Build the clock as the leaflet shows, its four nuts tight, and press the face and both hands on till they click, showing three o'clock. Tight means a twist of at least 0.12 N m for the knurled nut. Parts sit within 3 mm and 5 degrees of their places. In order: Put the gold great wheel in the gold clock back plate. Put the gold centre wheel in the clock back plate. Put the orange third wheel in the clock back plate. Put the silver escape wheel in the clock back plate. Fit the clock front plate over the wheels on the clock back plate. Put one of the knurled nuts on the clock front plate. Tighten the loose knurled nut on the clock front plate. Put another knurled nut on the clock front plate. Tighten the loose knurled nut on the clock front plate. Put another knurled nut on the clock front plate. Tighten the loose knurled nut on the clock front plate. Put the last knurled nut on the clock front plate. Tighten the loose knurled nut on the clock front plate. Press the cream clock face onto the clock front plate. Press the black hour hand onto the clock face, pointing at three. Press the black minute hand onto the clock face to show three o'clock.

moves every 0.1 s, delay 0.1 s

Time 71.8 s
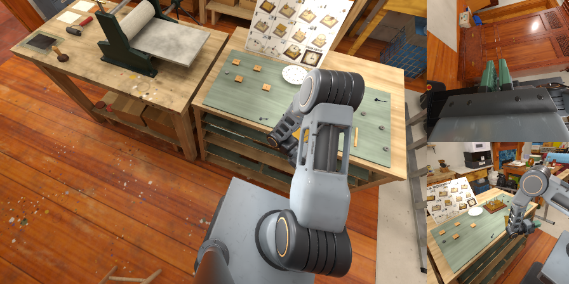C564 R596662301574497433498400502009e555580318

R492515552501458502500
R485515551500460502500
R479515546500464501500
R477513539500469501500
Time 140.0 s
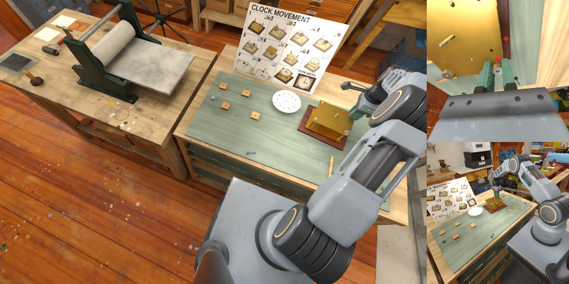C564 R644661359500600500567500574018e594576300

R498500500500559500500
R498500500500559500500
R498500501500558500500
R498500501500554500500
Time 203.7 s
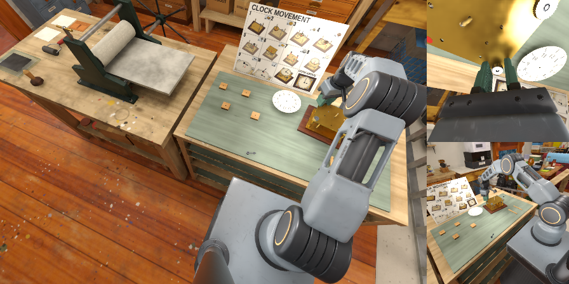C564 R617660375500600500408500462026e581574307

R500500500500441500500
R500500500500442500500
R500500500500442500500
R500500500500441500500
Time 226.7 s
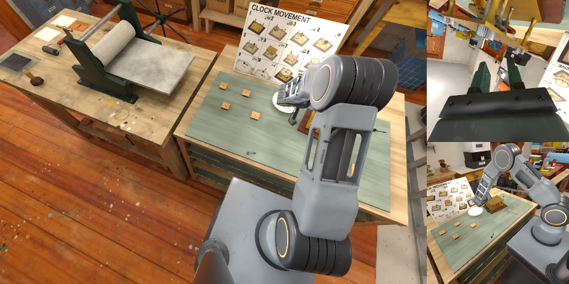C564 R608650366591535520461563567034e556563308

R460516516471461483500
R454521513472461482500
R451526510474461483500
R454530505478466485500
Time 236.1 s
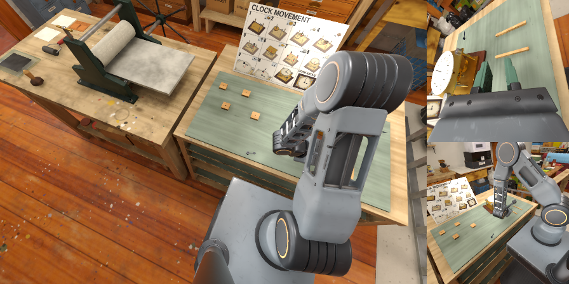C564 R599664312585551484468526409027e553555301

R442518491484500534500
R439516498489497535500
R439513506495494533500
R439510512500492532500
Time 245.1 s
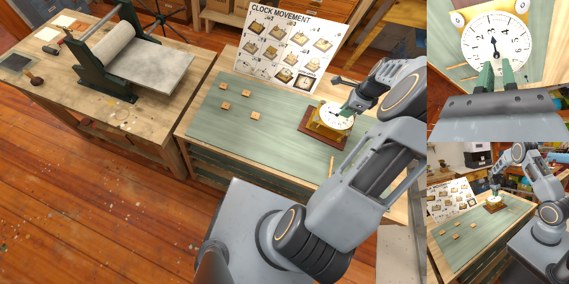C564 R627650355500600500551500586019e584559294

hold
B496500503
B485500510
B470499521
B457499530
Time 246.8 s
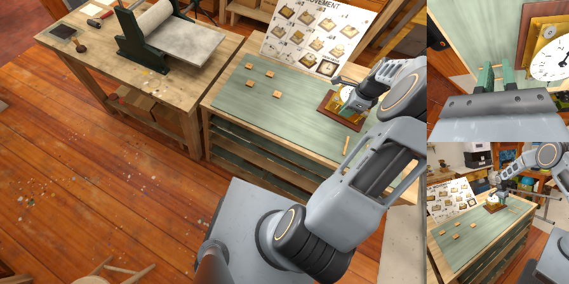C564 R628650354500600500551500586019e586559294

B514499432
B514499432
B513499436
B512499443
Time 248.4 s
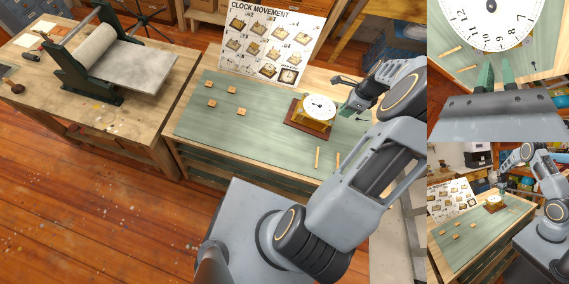C564 R627651355500600500551500586019e583560296

hold
R501499498
hold
hold
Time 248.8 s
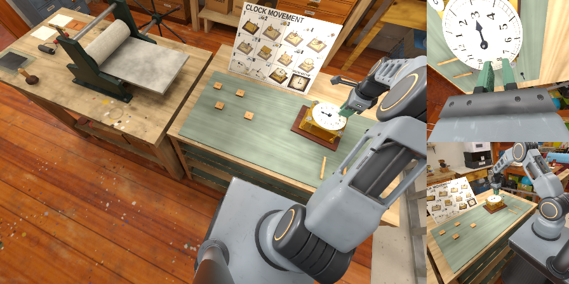C564 R627650355500600500551500586019e584560294

R500500500
hold
hold
hold
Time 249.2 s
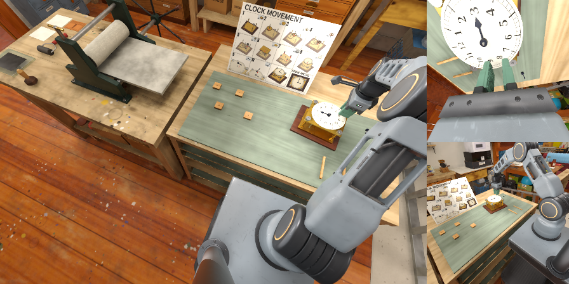C564 R627650355500600500551500586019e584559294

R503497501500493500508
R507495502500485500500
R512498503500475500500
R516502504500465500500
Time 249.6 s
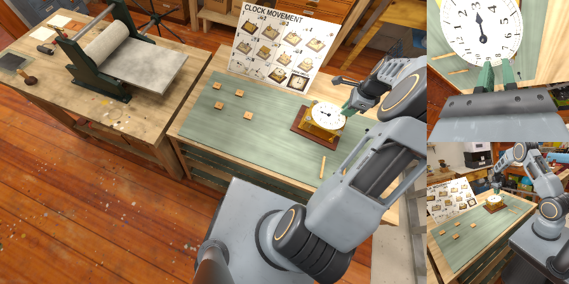C564 R630649355500600500536500593026e585561295

R520504505500458500500
R522506505500454500500
R522508504500453500500
R521510503500452500500
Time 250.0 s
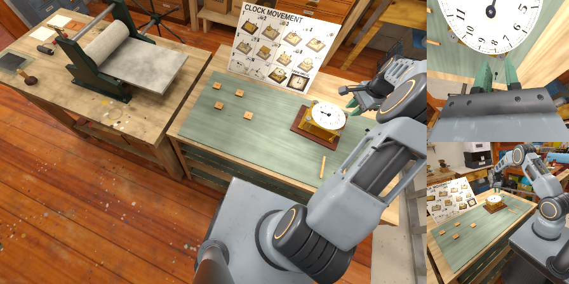C564 R638651357500600500472500596027e590568297

R521510502500452500500
R521510501500452500500
R521511500500452500500
R520512499500452500500
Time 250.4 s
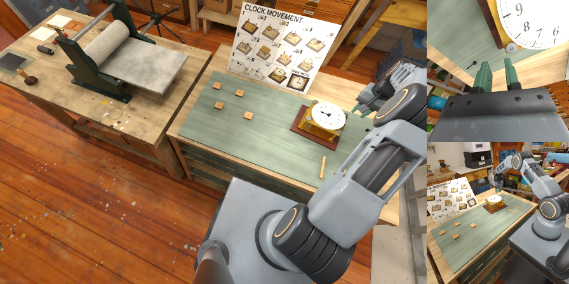C564 R648656358499600500415500553027e596576299

R520513499500452499500
R519513498500452499500
R519513497500452500500
R519514496500452500500
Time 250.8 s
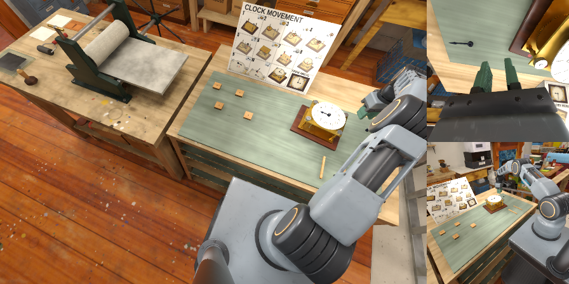C564 R656661357500600500402500482027e601586299

R518515495500452500500
R517515494500453500500
R516516494500456500500
R514516494500460500500
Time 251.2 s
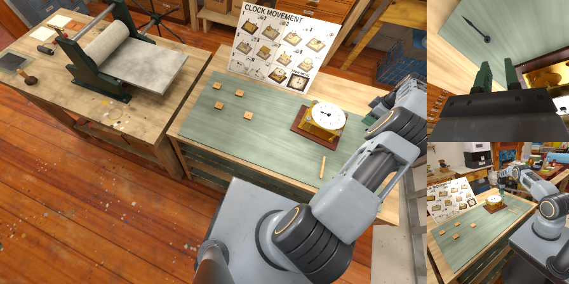C564 R664668355500600500438500421027e605596299

R510515495500469500500
R506514497501479500500
R503509498501490500500
hold
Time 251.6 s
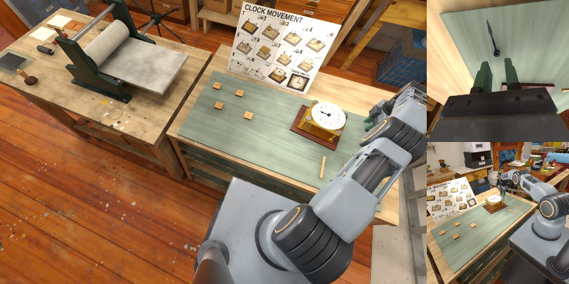C564 R668674353500600500475500403027e607602298

hold
hold
R500506500499499500500
R500512500
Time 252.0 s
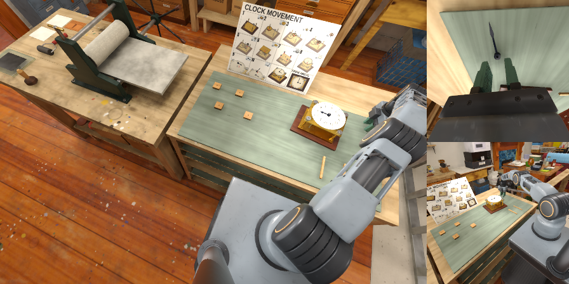C564 R668675353500600500476500403027e607603298

R499514500500498500500
R499511499
R499507499
hold
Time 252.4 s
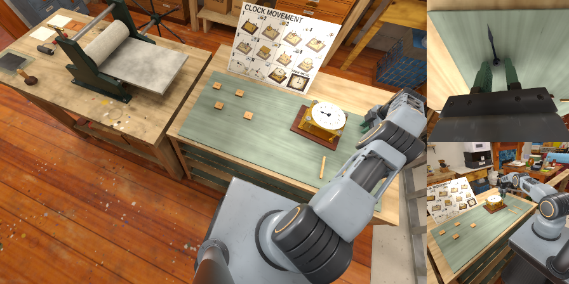C564 R668680352500600500478500402027e607605299

hold
R500499500500500500473
hold
hold
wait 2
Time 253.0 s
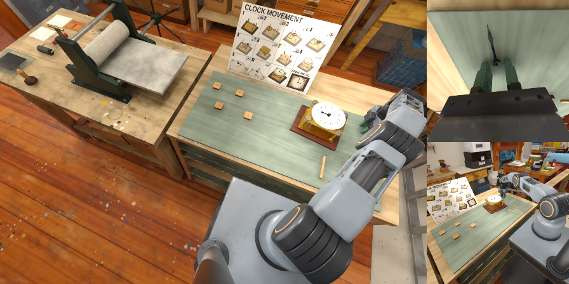C564 R668680352500600500478500402025e607605299

hold
hold
hold
R500499500
R500493500
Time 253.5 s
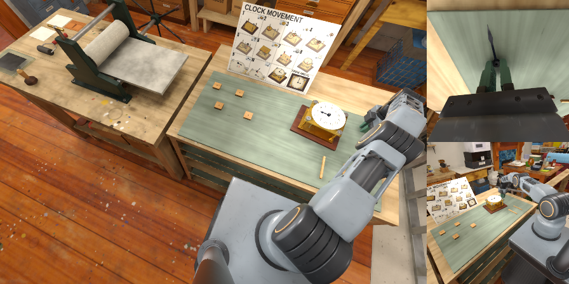C564 R668680352500600500478500402012e607605299

R500487500
R500485500
R500487500
R500492500
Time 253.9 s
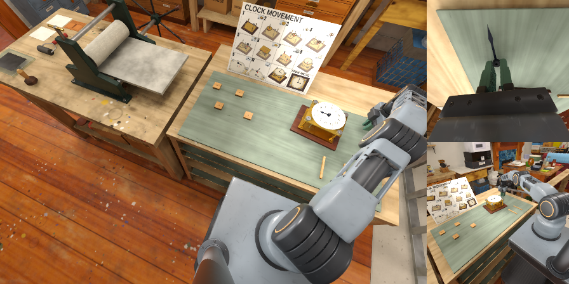C564 R668674353500600500478500402012e607601298

hold
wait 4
R501500499
hold
hold
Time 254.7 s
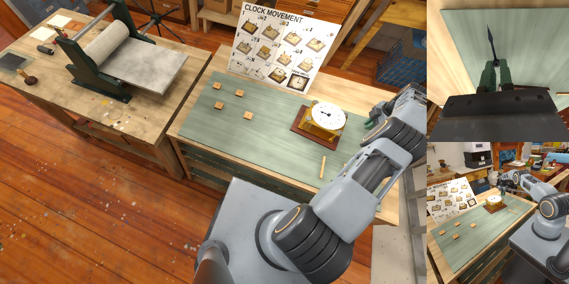C564 R668674352500600500478500402012e607601298

hold
R495492503500506500500
R489484506500513500500
R480478510500524499500
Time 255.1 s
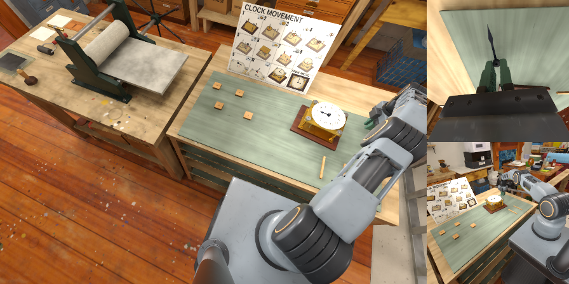C564 R667671353500600500472500404012e606597299

R472477514500534500500
R465476514500540500500
R461476512499543500500
R459477509500545500500
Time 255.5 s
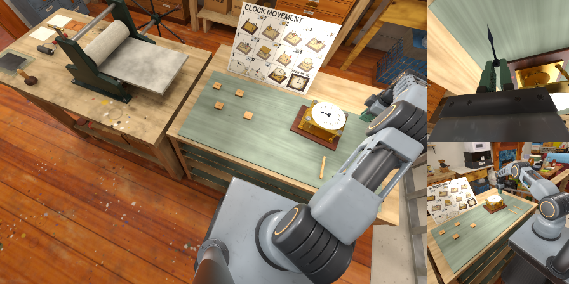C564 R654661359501600500427500432012e597581300

R457480506500546501500
R456481503500546501500
R456483500500545500500
R457487497500543500500
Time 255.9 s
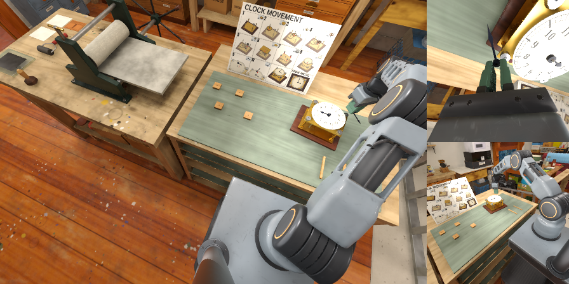C564 R634652361500600500400500495012e587566298

R461491495500539501500
R471497495500530501500
R481503496500521501500
R490504497500511501500
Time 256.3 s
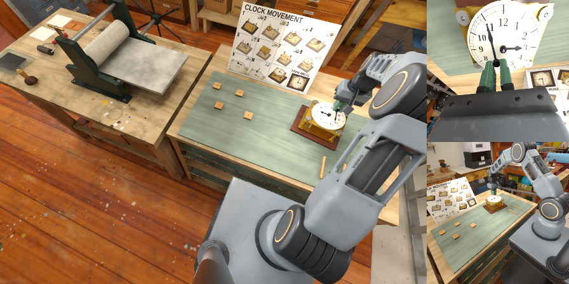C564 R620650359500600500411500545012e580559296

hold
hold
hold
R501505501
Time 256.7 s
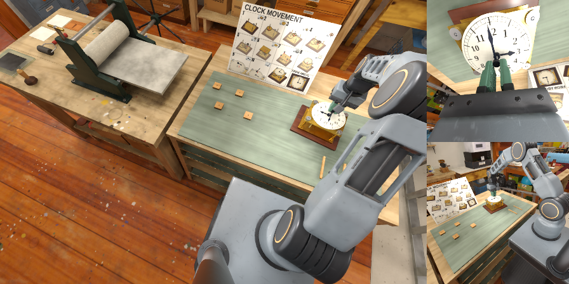C564 R618650359499600500414499551012e579558296

R501510502500499500500
R501511502
R500509501
R500506500
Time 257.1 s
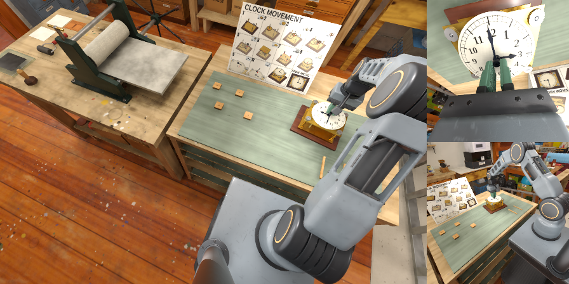C564 R618655359499600500413499550012e580561297

R500505500
hold
hold
R500503501
R500502501
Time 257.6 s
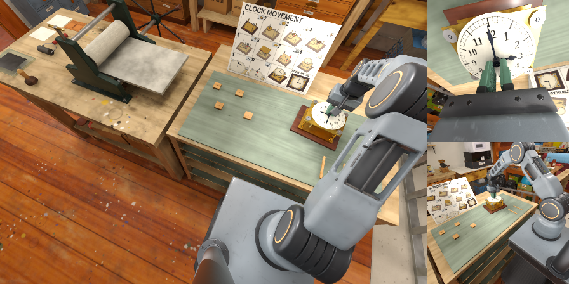C564 R618655359499600500413499550012e580561298

R500501501
R500501501500500500515
R500501501500500500507
hold
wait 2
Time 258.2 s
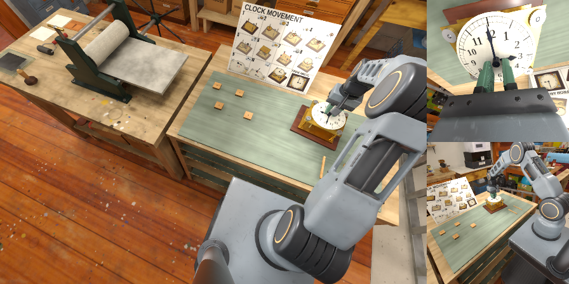C564 R618655359499600500413500550019e580561298

hold
R500491499500500500540
R499482497500500500540
R496476492500500500540
R492474486500500500540
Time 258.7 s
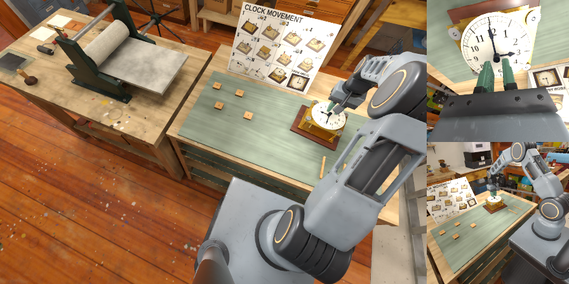C564 R617649358499600500413499550019e579557295

R490470482500500500540
R489466480500500500540
R488465480500500500534
R489467481
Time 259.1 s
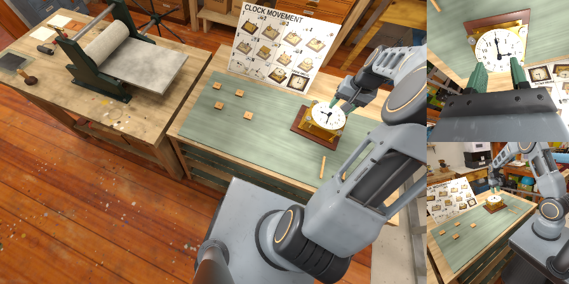C564 R612634349500600501413500550054e573547284

R491473484
R493480488
R496490494
R499497498
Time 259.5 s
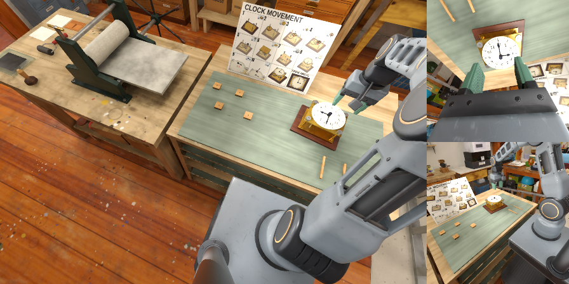C564 R609625344500600500413500550063e569542278

hold
hold
hold
hold
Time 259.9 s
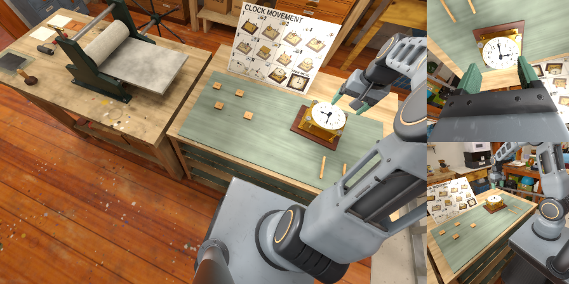C564 R609625344500600500413500550070e568542277

hold
hold
hold
hold
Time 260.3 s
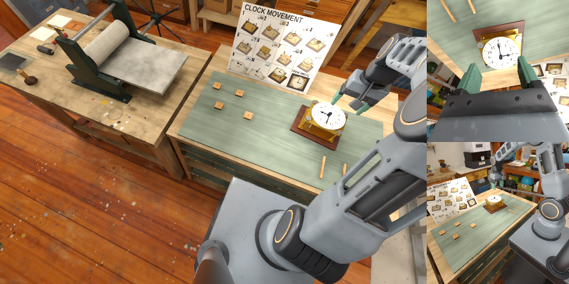C564 R609625344500600500413500550070e568542277

hold
hold
hold
hold
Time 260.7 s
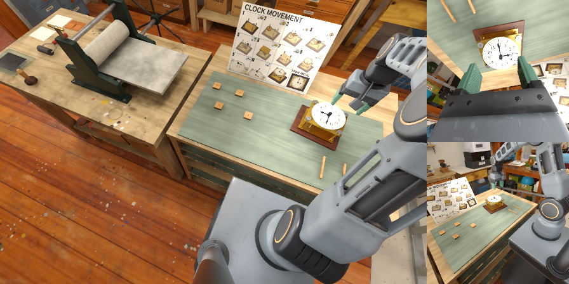C564 R609625344500600500413500550070e568542277

done
